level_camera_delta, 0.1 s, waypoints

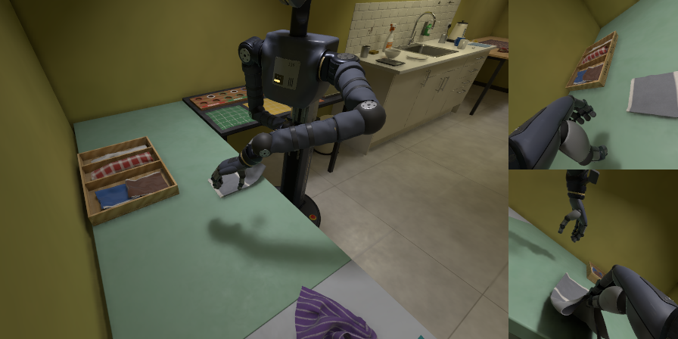R 10 650 911, -50 80 -34, -66 -60 -45, 0, tips 14 42 126, 20 54 127, 2 50 127, -12 47 121, -28 90 109. L -76 586 669, -7 100 -4, 96 6 -26, 56, tips 15 -12 125, 21 -82 125, 4 -83 126, -13 -83 122, -27 -85 109. Base. Camera 732, 1 61 79, 100 -2 0

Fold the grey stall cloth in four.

R484484489508500489501t503527490i499484494m502492495l500501500 L500500500500500500499t500500500i500500500m500501500r500500500l500500500 B500500500
